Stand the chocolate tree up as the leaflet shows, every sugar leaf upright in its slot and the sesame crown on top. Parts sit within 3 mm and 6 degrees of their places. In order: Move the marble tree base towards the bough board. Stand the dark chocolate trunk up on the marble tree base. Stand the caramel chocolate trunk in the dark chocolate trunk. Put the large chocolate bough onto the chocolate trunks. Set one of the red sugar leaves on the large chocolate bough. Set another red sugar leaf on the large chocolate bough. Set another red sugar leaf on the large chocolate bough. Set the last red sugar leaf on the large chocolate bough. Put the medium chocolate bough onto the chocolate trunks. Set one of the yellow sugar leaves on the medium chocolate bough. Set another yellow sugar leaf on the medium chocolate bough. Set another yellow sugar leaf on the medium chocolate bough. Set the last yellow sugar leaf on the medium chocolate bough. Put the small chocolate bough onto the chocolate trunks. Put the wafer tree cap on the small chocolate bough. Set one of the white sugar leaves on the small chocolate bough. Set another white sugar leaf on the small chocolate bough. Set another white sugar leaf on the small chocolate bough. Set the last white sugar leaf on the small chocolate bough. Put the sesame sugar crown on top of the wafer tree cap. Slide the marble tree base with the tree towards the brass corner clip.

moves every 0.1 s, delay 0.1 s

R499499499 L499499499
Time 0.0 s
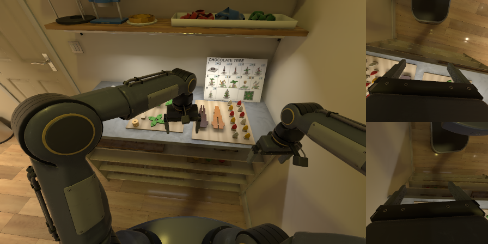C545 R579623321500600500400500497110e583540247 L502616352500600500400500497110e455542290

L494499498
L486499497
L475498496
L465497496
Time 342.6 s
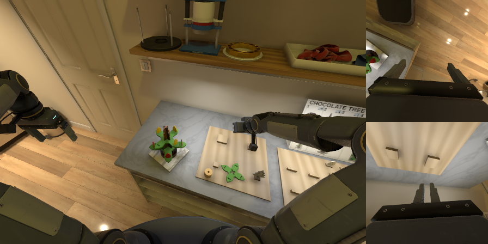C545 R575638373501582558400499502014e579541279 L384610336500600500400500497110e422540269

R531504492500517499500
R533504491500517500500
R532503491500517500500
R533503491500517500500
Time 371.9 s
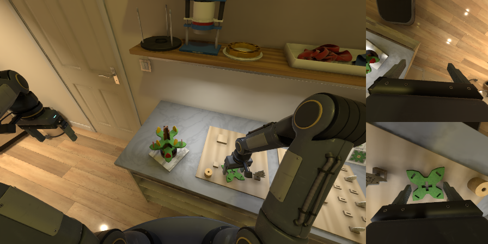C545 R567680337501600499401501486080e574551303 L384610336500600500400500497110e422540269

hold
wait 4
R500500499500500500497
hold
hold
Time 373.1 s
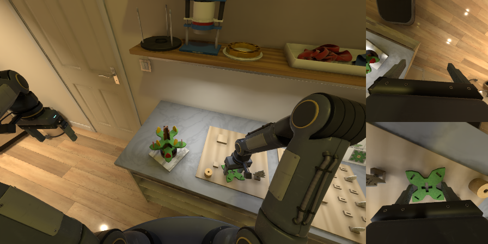C545 R567680337501600499401501486074e574551304 L384610336500600500400500497110e422540269

hold
R501499499500500500497
hold
R501499500500500501497
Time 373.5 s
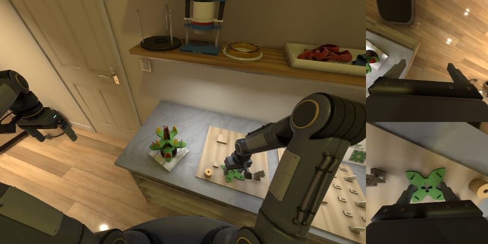C545 R567680337501600499401501486071e574551304 L384610336500600500400500497110e422540269

hold
R500500499500500500497
hold
R500500498500500500497
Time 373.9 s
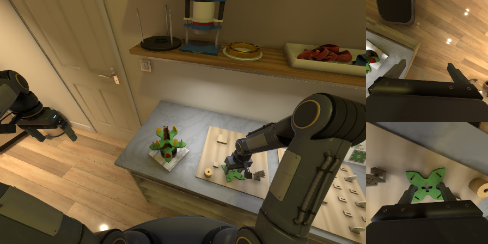C545 R567680337501600499401500486065e574551304 L384610336500600500400500497110e422540269

hold
R500499499500500500497
hold
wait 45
R500497499
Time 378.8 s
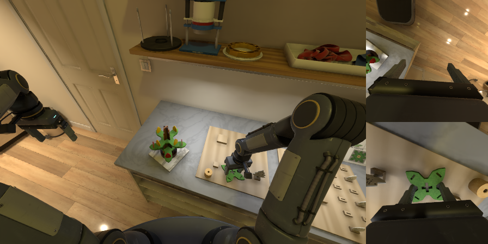C545 R567680337501600499401501486063e574551304 L384610336500600500400500497110e422540269

R500495499
R500491499
R500489499
R500487499
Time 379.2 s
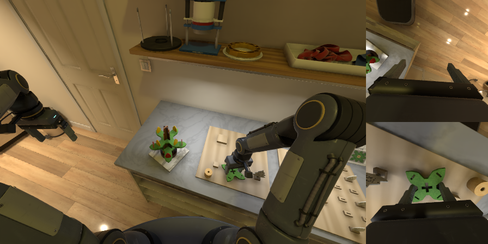C545 R567677337501600499401501486063e575550301 L384610336500600500400500497110e422540269

R500487499
R500490500
R501494500
R501496500
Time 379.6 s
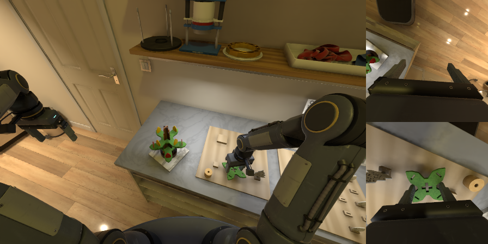C545 R567673337501600499401501486063e575548298 L384610336500600500400500497110e422540269

hold
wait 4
R500500498
hold
hold
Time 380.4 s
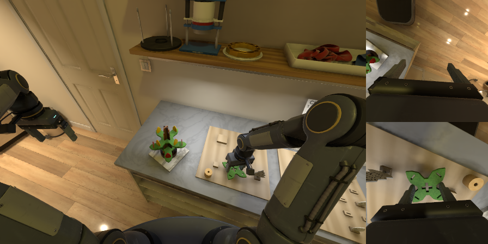C545 R567673337501600499401500486063e575547297 L384610336500600500400500497110e422540269

hold
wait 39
R498494500500499500500
R494487502500498500500
R489480504500497500500
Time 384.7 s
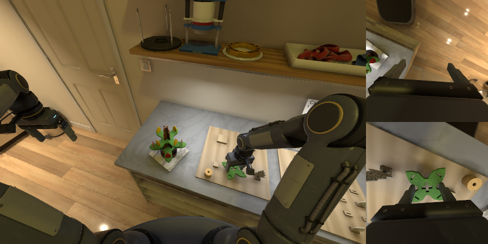C545 R566670338501600499401501485063e575546296 L384610336500600500400500497110e422540269

R485475505500496500500
R483473506500494500500
R480472507500493500500
R478474508500492500500
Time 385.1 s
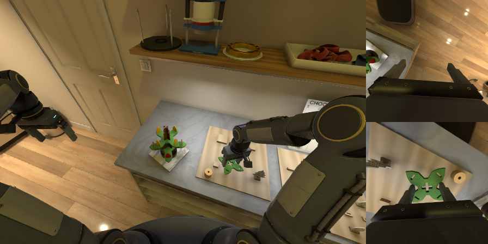C545 R559660341501600499403501477063e574543290 L384610336500600500400500497110e422540269

R476476509500492500500
R476478509500491500500
R476478509500491500500
R476477509500491501500
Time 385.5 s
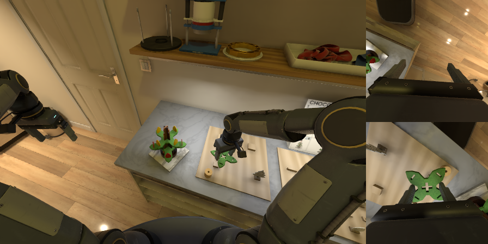C545 R550651344501600499406501466063e572542289 L384610336500600500400500497110e422540269

R476478508500491501500
R476479508500491500500
R476480508500491500500
R476479509500491500500
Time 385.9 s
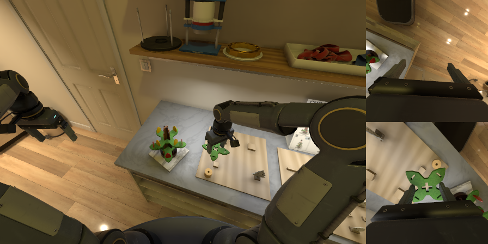C545 R538641349501600499412500452063e569542289 L384610336500600500400500497110e422540269

R477478509500492500500
R477479509500491500500
R476479509500491500500
R475478509500491500500
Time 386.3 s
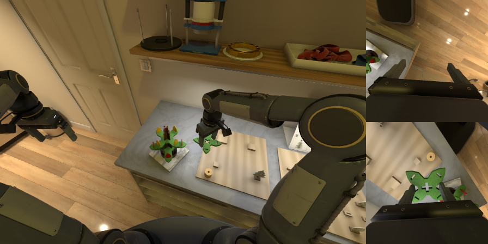C545 R528632353501600499419501441063e565542292 L384610336500600500400500497110e422540269

R476478508500491500500
R476478508501491501500
R475480509501492501500
R473487510500494500500
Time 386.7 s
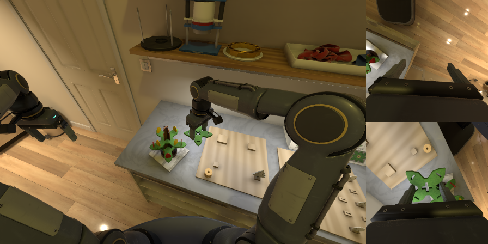C545 R517623357501600500427501431063e560543295 L384610336500600500400500497110e422540269

R470494510500496500500
R469497508500497500500
R469497507500497500500
R469497508501497500500
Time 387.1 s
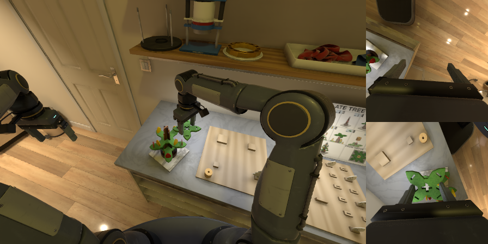C545 R503621361501600499431500427063e552547302 L384610336500600500400500497110e422540268

R469497508501497500500
R469496509500497501500
R469496509500497501500
R471498508500497500500
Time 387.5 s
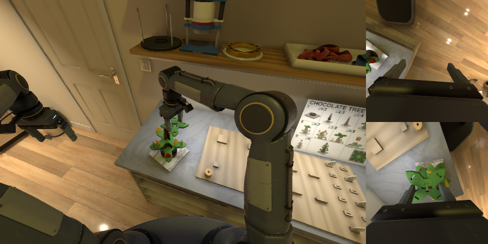C545 R490620365501600500435500424063e542552307 L385610336500600500400500497110e422540268

R474501506
R485506503501499500500
R495509501
hold
